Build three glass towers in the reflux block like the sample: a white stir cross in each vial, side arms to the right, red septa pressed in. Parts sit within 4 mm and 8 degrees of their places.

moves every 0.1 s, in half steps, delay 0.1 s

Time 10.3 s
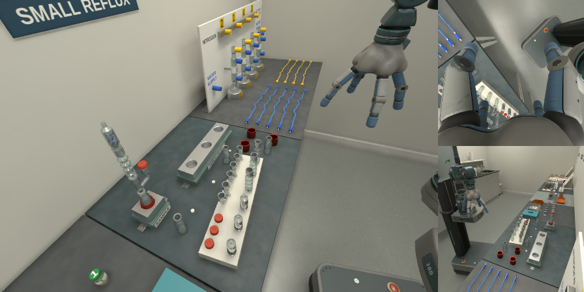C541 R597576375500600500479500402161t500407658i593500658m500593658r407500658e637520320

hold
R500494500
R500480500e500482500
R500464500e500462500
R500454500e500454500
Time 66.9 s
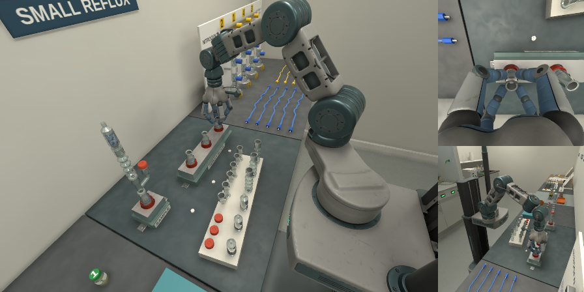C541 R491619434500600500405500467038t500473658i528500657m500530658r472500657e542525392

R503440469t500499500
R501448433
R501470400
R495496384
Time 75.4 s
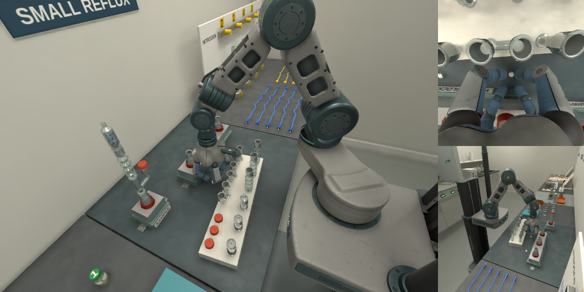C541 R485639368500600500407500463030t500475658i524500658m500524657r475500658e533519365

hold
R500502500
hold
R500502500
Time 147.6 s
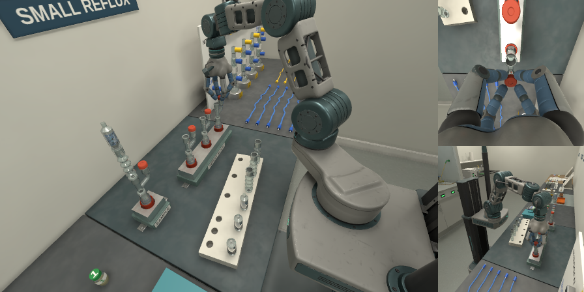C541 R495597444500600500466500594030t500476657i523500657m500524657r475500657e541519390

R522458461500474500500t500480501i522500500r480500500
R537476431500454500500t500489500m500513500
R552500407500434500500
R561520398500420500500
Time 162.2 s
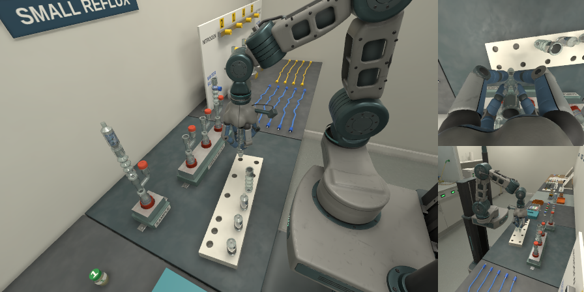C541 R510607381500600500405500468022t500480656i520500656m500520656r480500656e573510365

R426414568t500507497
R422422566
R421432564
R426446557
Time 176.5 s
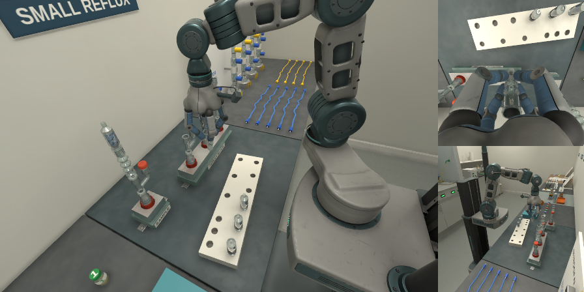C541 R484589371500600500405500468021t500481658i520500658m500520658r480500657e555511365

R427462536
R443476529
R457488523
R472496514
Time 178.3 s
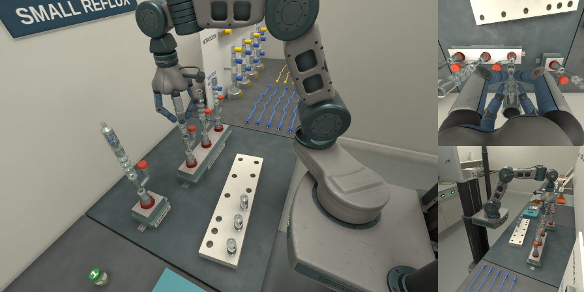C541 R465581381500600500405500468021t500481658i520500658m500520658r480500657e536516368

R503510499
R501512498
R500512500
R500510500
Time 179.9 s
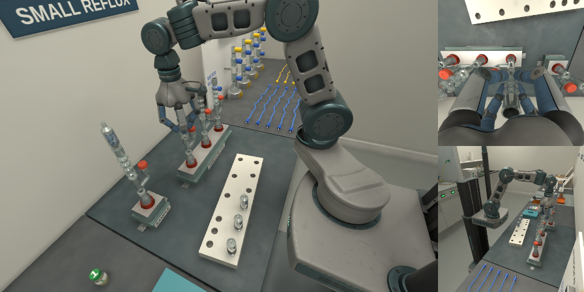C541 R465590380500600500405500468021t500481658i520500658m500520658r480500657e535516368

Rt500511495i484500492m501483492
R500504500t500505498i492500497m501492497r507500497
Rt500499500i501500500m500501500r499500500
Rt500498500i502500500m500502500r498500500
Rt500496500i504500500m500504500r496500500
Rt500488500i511500500m500511499r488500500
R500502500t500477500i523500500m500523499r477500500
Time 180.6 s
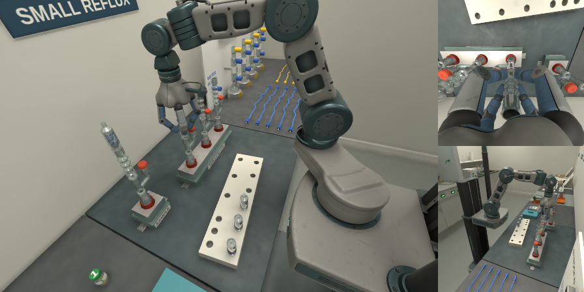C541 R465591380500600500405500468028t500477658i523500658m500524659r477500657e535516368

Rt500478499i522500499m500522499r478500500
Rt500486499i515500499
hold
Rm500502500r498500500
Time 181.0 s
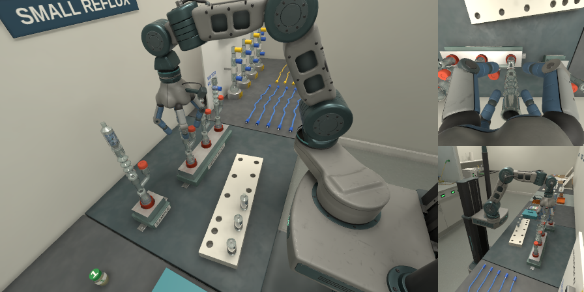C541 R465591380500600500405500468073t500454657i545500657m500546658r454500657e535516368

R500498500
hold
R505494498
R517492492
R537484481
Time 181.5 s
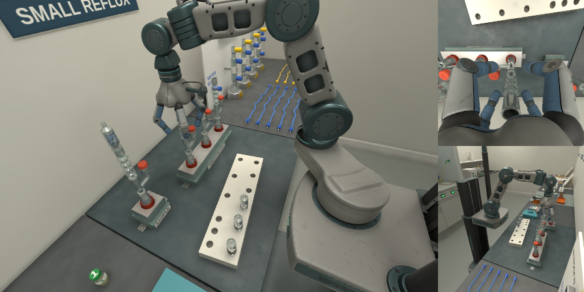C541 R466590380500600500405500468075t500453657i547500657m500547658r453500657e537516368

R557476471
R568488449
R567512423
R562532400
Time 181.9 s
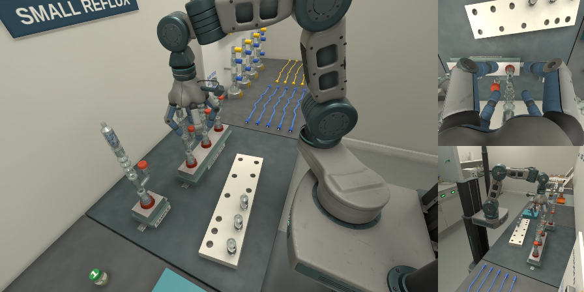C541 R478588371500600500405500468075t500453657i547500657m500547658r453500657e547512365

R557542392
R550546389
R540548386
R532552383e492506479
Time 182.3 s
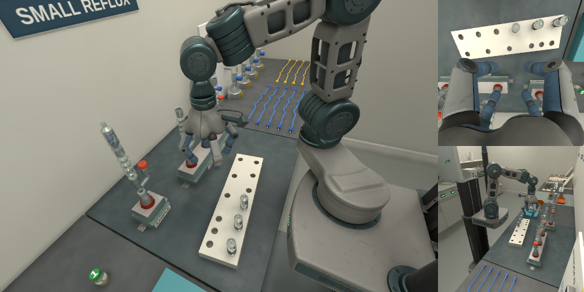C541 R489597348500600501405500468075t500453657i547500657m500547658r453500657e557510361

R526554382e478510471
R525554384
R520552386
R517548398
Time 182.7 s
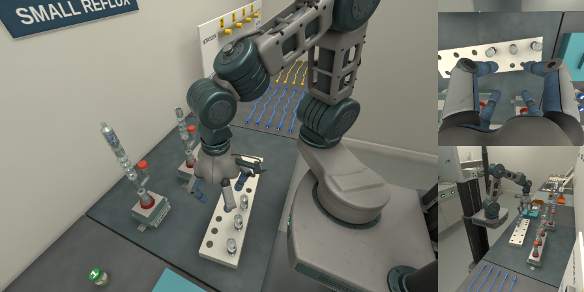C541 R496610320500600501405500468075t500453657i547500657m500547658r453500657e551511353

R518538414
R516528435
R512522453
R508514468
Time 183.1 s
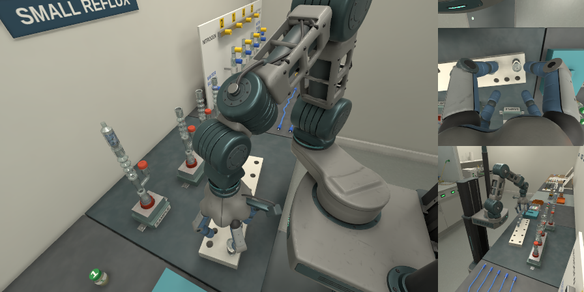C541 R499616306500600501405500468075t500453657i547500657m500547658r453500657e545513346

R504508482
R501504492
hold
R502502501
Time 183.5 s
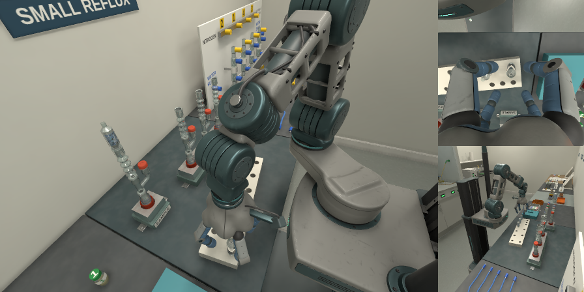C541 R500618303500600500405500468075t500453657i547500657m500547658r453500657e544514345

hold
R500502500
hold
hold
hold
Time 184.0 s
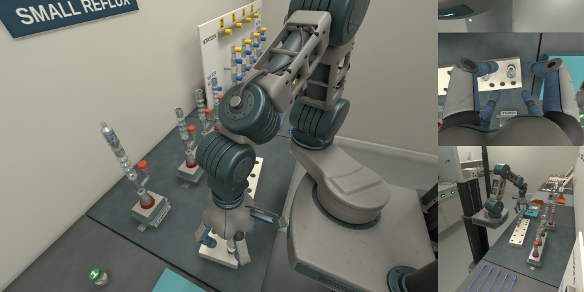C541 R500618303500600500405500468075t500453657i547500657m500547658r453500657e544514345

R499524502t500507500i493500500m500493500r507500500
R497550501t500511500i489500500m500488500r512500500
R497570501t500511500i488500500m500488500r512500500
R498572499t500511500i489500500m500487500r512500500
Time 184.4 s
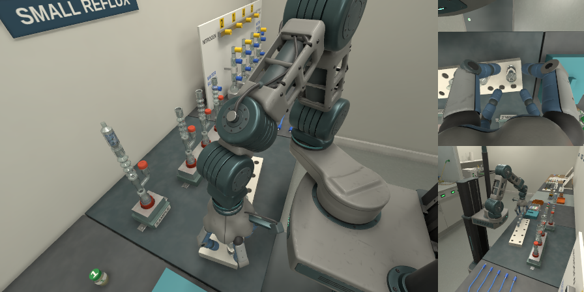C541 R500625303500600500405500468059t500461657i539500657m500539658r461500658e542515343

R500556500t500511500i489500500m500487500r512500500
R500532500t500511500i489500500m500487500r512500500
R500514500t500511500i488500500m500487500r512500500
Rt500511500i488500500m500494500r511500500
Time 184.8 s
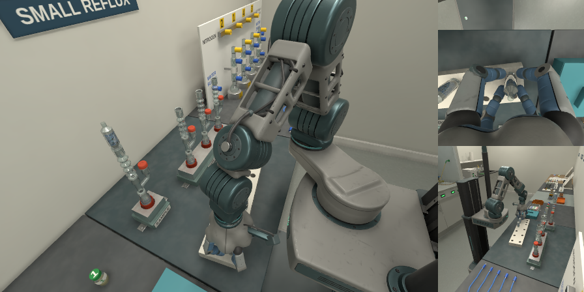C541 R500636303500600500405500468028t500476657i525500657m500523658r476500658e536519337

Rt500505500i495500500m500494500r506500500
Rt500501500i499500500m500498499r501500499
Rt500504497i494500496m500491496r507500496
Rt500508496i488500494m500486493r512500494
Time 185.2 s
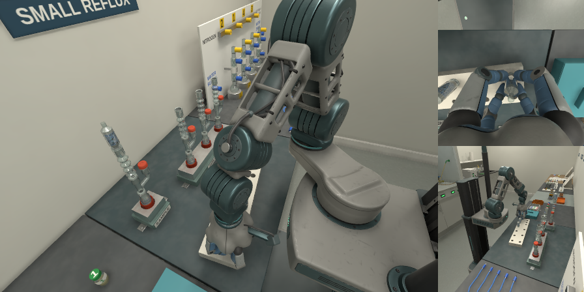C541 R499636303500600500405500468022t500479658i521500658m500520658r480500658e536519337

Rt500510495i485500492m500483492r516500492
R500498500m500484492
R500488500
R499472502
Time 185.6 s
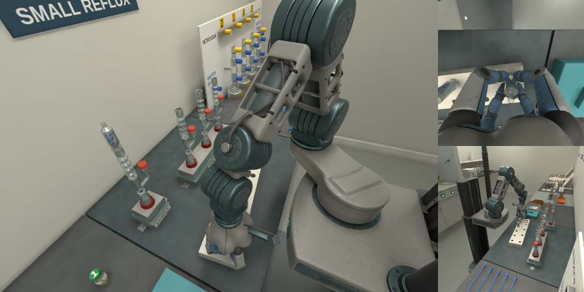C541 R499635303500600500405500468019t500481657i520500657m500519658r481500657e536518338

R499448508
R492428518
R481414542
R472408564
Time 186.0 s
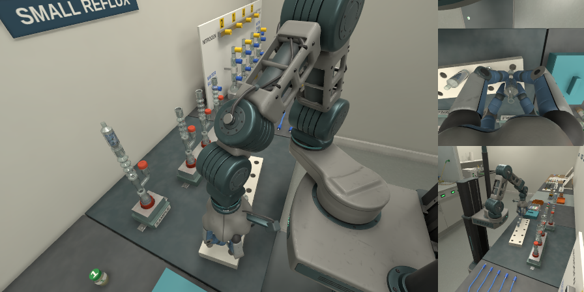C541 R498623306500600500405500467019t500481657i520500657m500519658r481500657e541515343

R465408579
R462412586
R459416587
R458418589
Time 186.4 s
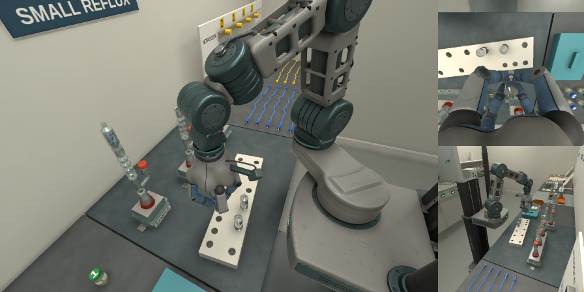C541 R491603323500600499405500468019t500481657i520500657m500519658r481500657e549511354

R459418591
R459418591
R458420591
R458420591
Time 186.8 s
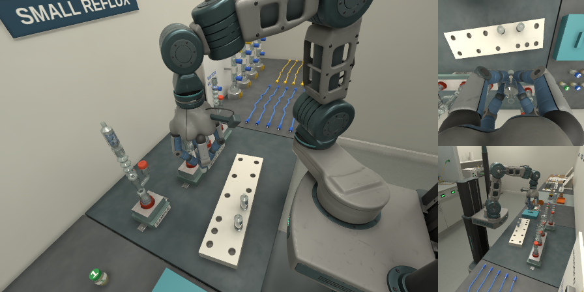C541 R482586342500600499405500468019t500481657i520500657m500519657r481500657e552510359

R458420591
R459422587
R463434578
R468446567e461502500
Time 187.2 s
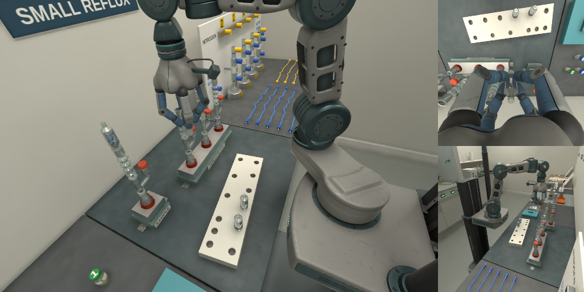C541 R474568361500600500405500468019t500481657i519500657m500519657r481500657e546511362

R471452560e459502499
R470454557
R473462560
R476474553
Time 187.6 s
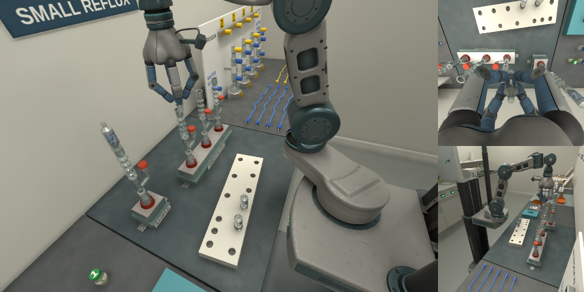C541 R468558374500600499405500468019t500481657i520500657m500519657r481500657e538512362

R481488538
R488500521
R496506509
R499506502
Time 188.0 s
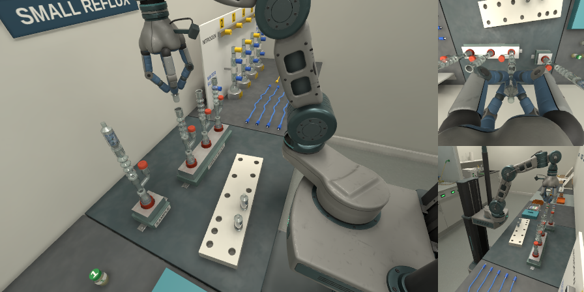C541 R465556381500600500405500468019t500481657i520500657m500519658r481500657e531514365

R498504499
hold
R500502500
R500504500
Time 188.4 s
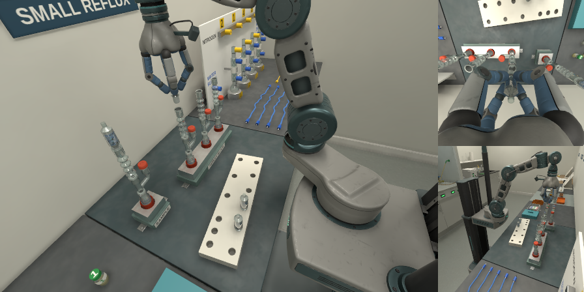C541 R464557382500600500405500468019t500481657i520500657m500519657r481500657e531514365

hold
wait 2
R501502498
R502506496
R500510496
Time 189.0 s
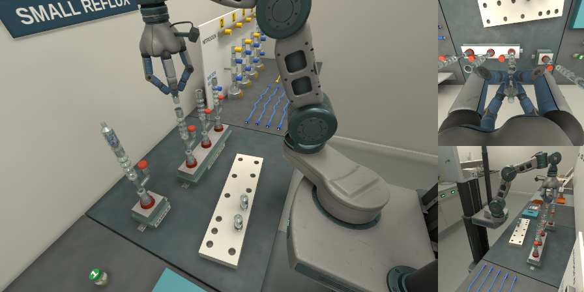C541 R464557381500600500405500468019t500481657i520500657m500519658r481500657e531514365

R500510496
R499510497
R501510498
R500510500
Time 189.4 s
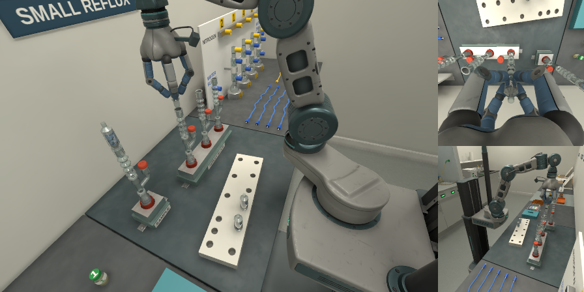C541 R464560381500600500405500468019t500481657i520500657m500519658r481500657e532514365

R500510500
R500512500
R502512501
R500510500
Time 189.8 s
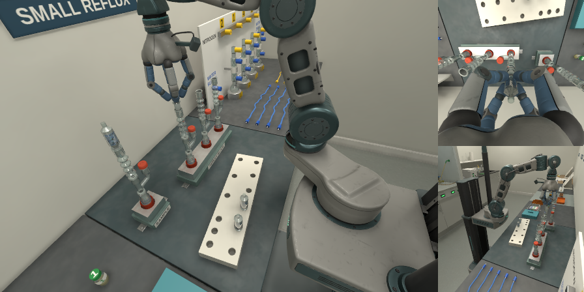C541 R464562380500600500405500468019t500481657i520500657m500519658r481500657e533514365

R500510500
R500512500
R500512500
R500510500
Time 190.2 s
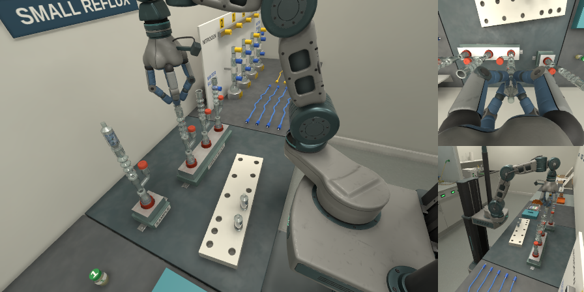C541 R464565381500600500405500468019t500481657i520500657m500519658r481500657e534513365

R500510500
R500510500i487500494m500484492
hold
hold
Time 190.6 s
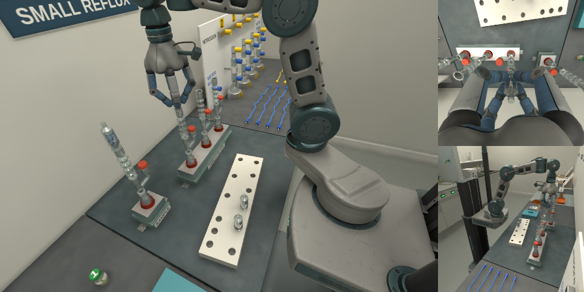C541 R464567381500600500405500468019t500481657i520500657m500519658r481500657e534513365

hold
R502504501
hold
R500504500
hold
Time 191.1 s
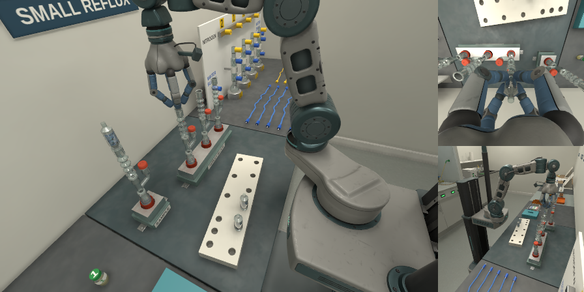C541 R465567381500600500405500468019t500481657i520500657m500519657r481500657e534513365

hold
hold
R500500500
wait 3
Rt500508496i489499495m500486493r512499494
R500504500t500503499i495500498m500494498r505500498
R500506500t500499500i501500500m500501500r499500500
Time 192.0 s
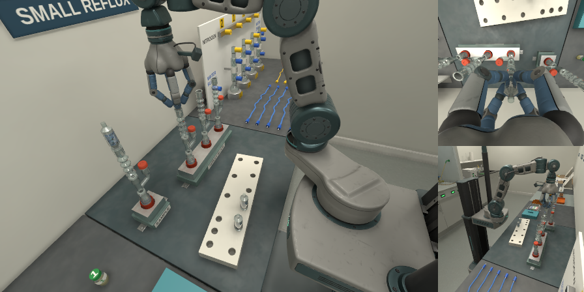C541 R464567380500600500405500468019t500481657i520500657m500519657r481500657e534513365

Rt500497500i503500500m500503500r497500500
Rt500495500i505500500m500505500r495500500
R500504500t500485500i515500500m500516499r485500500
Rt500475500i525500500m500526499r475500500
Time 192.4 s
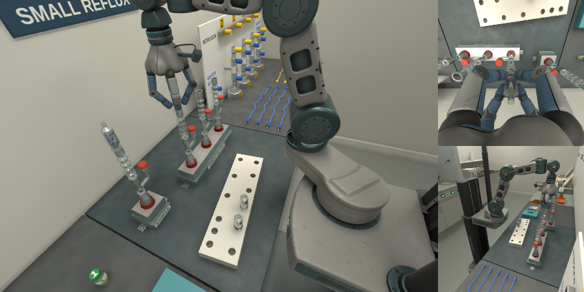C541 R464568380500600500405500468033t500473657i526500657m500525658r475500657e534513365

Rt500480500i521500500m500522500r478500500
Ri513500500
Rm500505500
hold
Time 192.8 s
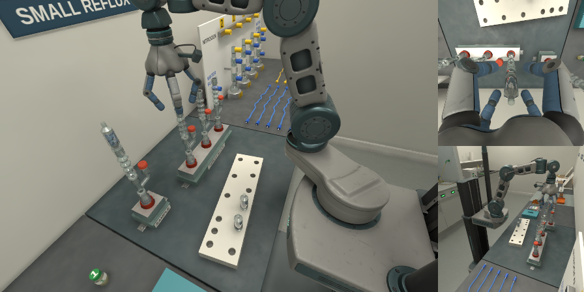C541 R465568380500600500405500468074t500454657i546500657m500546658r454500657e534513365

hold
R502498501
R511494496
R520490489
R540482478
R559478470
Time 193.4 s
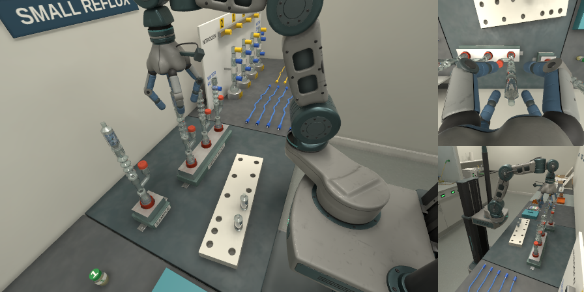C541 R467567379500600500405500468075t500453657i547500657m500547657r453500657e537513365

R564506450
R555546430
R548572416
R549580410
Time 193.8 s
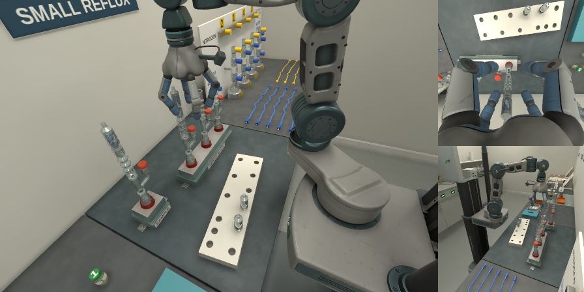C541 R479569369500600500405500468075t500453657i547500657m500547657r453500657e551509362

R549580410
R549580410
R547582409
R548582407
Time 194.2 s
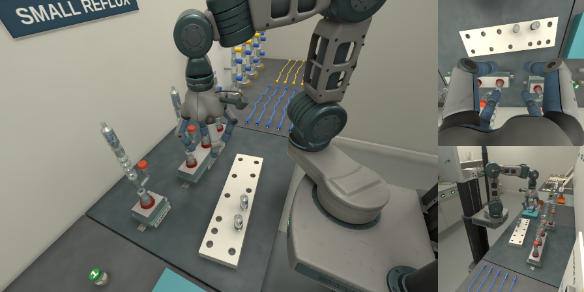C541 R491589347500600501405500468075t500453657i547500657m500547657r453500657e560509361

R547580409
R545578413
R540570426
R532560438
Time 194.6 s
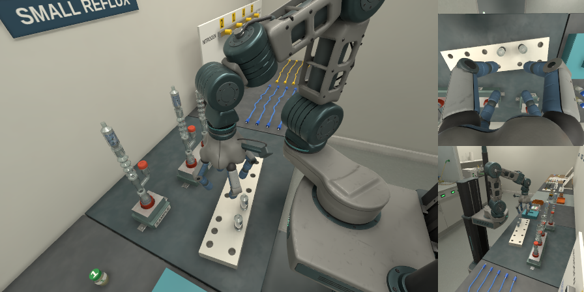C541 R500604331500600501405500468075t500453657i547500657m500547657r453500657e558509360

R523548453
R516538468e483504479
R510524483
R505514494
